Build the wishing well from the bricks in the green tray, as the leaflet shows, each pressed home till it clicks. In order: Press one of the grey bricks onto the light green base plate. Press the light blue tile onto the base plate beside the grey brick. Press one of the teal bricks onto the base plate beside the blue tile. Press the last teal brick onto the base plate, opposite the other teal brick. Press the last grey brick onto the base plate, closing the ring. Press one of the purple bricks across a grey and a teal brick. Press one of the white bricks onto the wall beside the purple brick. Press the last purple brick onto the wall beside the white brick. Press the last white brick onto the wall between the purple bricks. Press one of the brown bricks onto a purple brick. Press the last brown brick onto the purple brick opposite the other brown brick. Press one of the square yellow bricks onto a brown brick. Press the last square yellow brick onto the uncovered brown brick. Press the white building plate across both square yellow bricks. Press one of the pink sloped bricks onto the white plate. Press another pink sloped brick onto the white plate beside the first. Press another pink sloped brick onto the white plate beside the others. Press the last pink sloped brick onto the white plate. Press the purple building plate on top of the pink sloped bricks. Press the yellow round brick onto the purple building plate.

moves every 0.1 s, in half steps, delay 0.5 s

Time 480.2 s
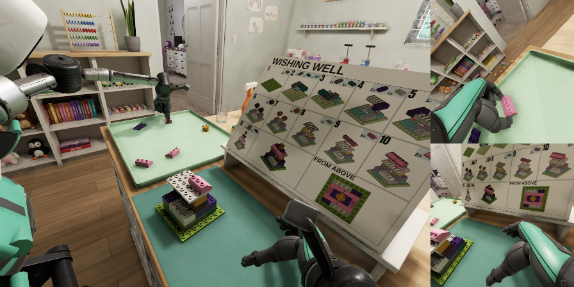C528 R529582303451572549571500570096t515488623i521606624m504606625r487607622l472604602e492533191 L443591476500600499537499407027t515483624i515426625m506456572r490460564l479461558e383528403

L500496500m500500497r500499497l500499498
L500490500
L500484500
L499478498m500499498r499499498l500499498
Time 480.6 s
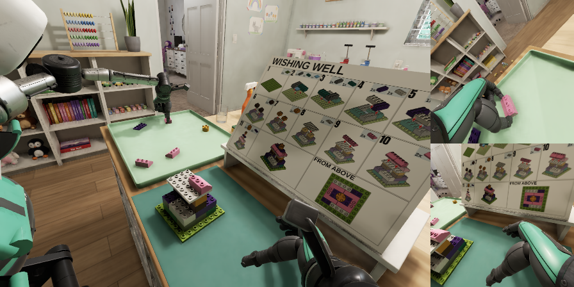C528 R529582303451572549571500570096t515488623i521606624m504606625r487607622l472604602e492533191 L443591476500600499537499407027t515483624i515426625m506456568r490460561l479461555e383528403

L502474499e499484498
L502472499e500484497
L500484500r500498499l500499499e499492498
hold
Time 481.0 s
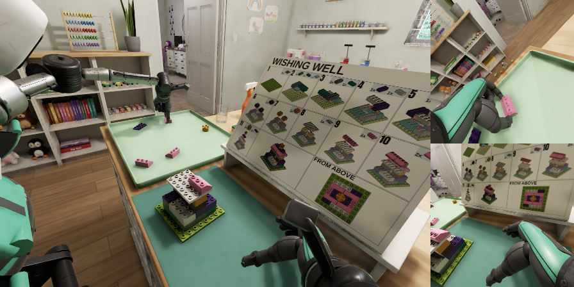C528 R529582303451572549571500570096t515488623i521606624m504606625r487607622l472604602e492533191 L443590476500600499537499407027t515483624i515426625m506456565r490459558l479460553e383528403

L497504500
hold
L502498499
L501496492500504500500
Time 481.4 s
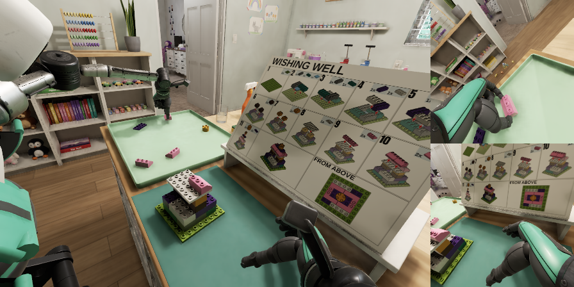C528 R529581303451572550571500570096t515488623i521606624m504606625r487607622l472604602e491533191 L443584476500600499537499407027t515483624i515426625m506455563r490458556l478459551e382525403

L503490485500508500500
L506482472502514499500
L509476460502520499500
L514474446500528500500
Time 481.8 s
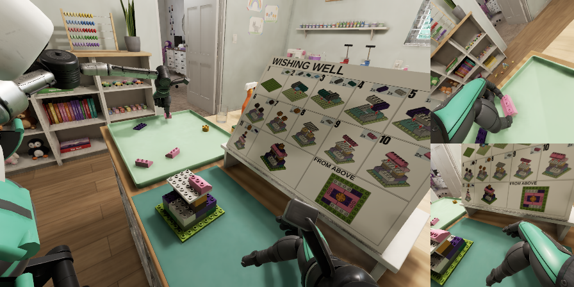C528 R529581303451572550571500570096t515488623i521606624m504606625r487607622l472604602e491534191 L443584476500600499537499407027t515483624i515426625m506455563r490457556l478458551e383525403

L518476438500536500500
L518480435500540500500
L519484437500540500500e461492495
L519488437498538501500e468492495
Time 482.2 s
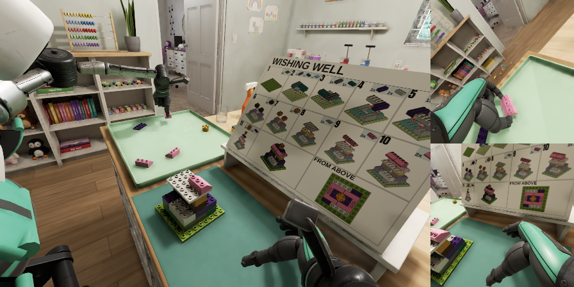C528 R529582303451572549571500570096t515488623i521606624m504606625r487607622l472604602e491534191 L444581471500600500530500404027t515483624i515426625m506455563r490457556l478458551e377523403

L519486437497538500500e469494493
L519490437497540500500
L519488440500540500500
L519484440500538500500
